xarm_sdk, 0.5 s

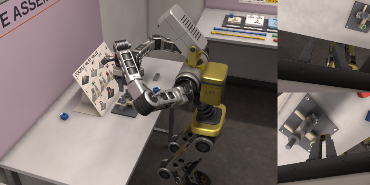R 380 14 112, 0 0 -100, -49 -87 0, 11. L 321 299 324, 0 0 -100, 1 -100 0, 44. Base. Camera -211 1453 1190, 30 -76 -58, -94 -35 -2
right.set_servo_cartesian([379.6, 14.2, 112.5, 179.7, 0.1, -29.0])
right.set_gripper_position(83)
left.set_servo_cartesian([321.0, 299.5, 323.6, -180.0, -0.3, 0.6])
left.set_gripper_position(340)
base.move(0.0, 0.0, 0.0)

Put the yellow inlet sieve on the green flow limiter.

right.set_servo_cartesian([367.9, 64.5, 97.0, 180.2, 0.0, 0.4])
right.set_gripper_position(0)
